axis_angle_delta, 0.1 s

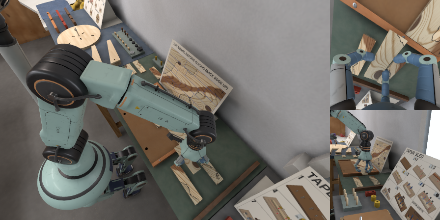R 373 -230 50, -5 -3 -100, 99 14 -5, 42, tips 0 -32 134, 23 15 132, -23 15 132. Base. Camera 208 -352 693, 23 49 -84, 90 -44 0

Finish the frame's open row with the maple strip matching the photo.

position: -1.8 5.6 0.1; rotation: -0.95 -0.04 -0.30 1.7; gripper: 2.7; thumb: 0.0 0.7 -0.3; index: 0.0 -0.5 -0.1; middle: 0.0 -0.5 -0.1
base: 0.0 0.0 0.0
